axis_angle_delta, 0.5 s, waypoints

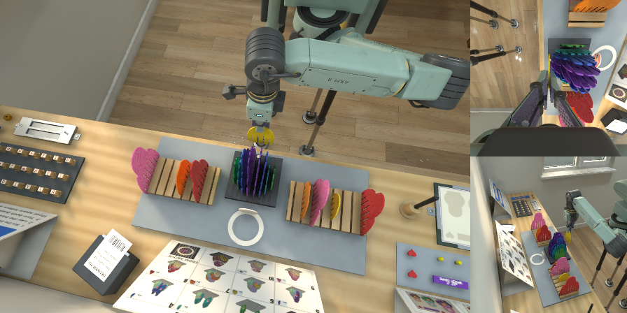R 536 -101 1034, -1 0 -100, 100 1 -1, 2. Camera 870 -55 1650, -36 -14 -92, -22 97 -6

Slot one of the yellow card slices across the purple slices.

position: 0.9 0.0 -0.2; rotation: 0.29 -0.96 -0.01 0.7; gripper: 0.0
